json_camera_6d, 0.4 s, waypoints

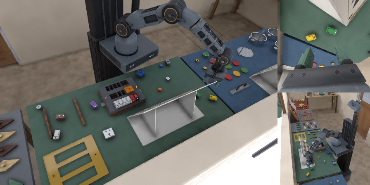R 418 -63 1073, -7 63 78, -92 -34 19, 64. Base. Camera 919, 6 -62 -78
{"arm": {"position": [0.418, -0.063, 1.073], "rotation": [-0.379, 0.703, -0.602, -0.923, -0.338, 0.186], "gripper": 0.064}, "base": [0.000, 0.000, 0.000]}

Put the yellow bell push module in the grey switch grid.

{"arm": {"position": [0.471, -0.002, 1.128], "rotation": [-0.297, 0.731, -0.615, -0.953, -0.271, 0.139], "gripper": 0.064}, "base": [0.000, 0.000, 0.000]}
